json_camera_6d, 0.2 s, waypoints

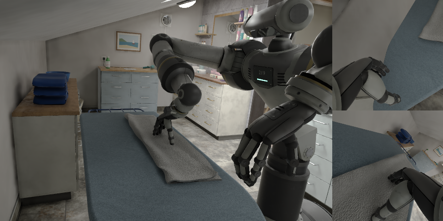R -10 96 857, -8 96 26, -60 -26 76, 81, tips 13 -10 103, 17 89 104, 3 90 105, -10 90 102, -23 88 86. L 157 95 374, 9 97 21, 100 -9 -2, 57, tips 13 -5 105, 18 -74 105, 3 -74 105, -11 -74 102, -24 -75 92. Camera 1206, 7 -97 -25
{"right": {"position": [-0.010, 0.096, 0.857], "rotation": [-0.795, 0.095, -0.600, -0.601, -0.261, 0.755], "gripper": 0.081, "thumb": [0.013, -0.010, 0.103], "index": [0.017, 0.089, 0.104], "middle": [0.003, 0.090, 0.105], "ring": [-0.010, 0.090, 0.102], "little": [-0.023, 0.088, 0.086]}, "left": {"position": [0.157, 0.095, 0.374], "rotation": [0.001, -0.213, 0.977, 0.996, -0.092, -0.021], "gripper": 0.057, "thumb": [0.013, -0.005, 0.105], "index": [0.018, -0.074, 0.105], "middle": [0.003, -0.074, 0.105], "ring": [-0.011, -0.074, 0.102], "little": [-0.024, -0.075, 0.092]}}

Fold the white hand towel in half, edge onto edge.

{"right": {"position": [-0.001, 0.096, 0.861], "rotation": [-0.794, 0.098, -0.600, -0.603, -0.259, 0.755], "gripper": 0.081, "thumb": [0.013, -0.010, 0.103], "index": [0.017, 0.089, 0.104], "middle": [0.003, 0.089, 0.105], "ring": [-0.010, 0.089, 0.102], "little": [-0.023, 0.088, 0.086]}, "left": {"position": [0.157, 0.095, 0.374], "rotation": [0.001, -0.214, 0.977, 0.995, -0.093, -0.021], "gripper": 0.056, "thumb": [0.012, -0.004, 0.105], "index": [0.018, -0.075, 0.106], "middle": [0.003, -0.074, 0.105], "ring": [-0.011, -0.074, 0.102], "little": [-0.023, -0.075, 0.091]}}
